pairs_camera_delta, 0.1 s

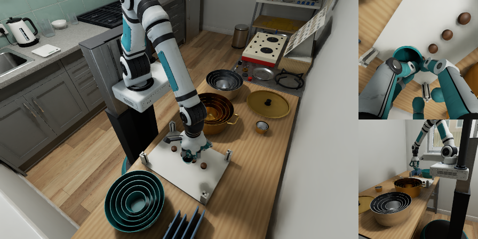R 56 143 765, 4 66 75, 73 -54 42, 29, tips 0 -13 146, 14 -4 147, 16 22 108, -16 22 108, -15 -4 147. Base. Camera 835, -3 -67 -74

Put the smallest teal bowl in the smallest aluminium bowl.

position x=+46 y=-21 z=+19 rotation rx=-0.5 ry=+0.0 rz=+0.0 grip=-15 thumb thumb_x=+0 thumb_y=+15 thumb_z=-9 index index_x=-2 index_y=-10 index_z=+0 middle middle_x=+0 middle_y=+0 middle_z=+0 ring ring_x=-1 ring_y=+0 ring_z=+0 little little_x=+2 little_y=-10 little_z=+0 | base forward=+0 left=+0 turn_left=+0.0
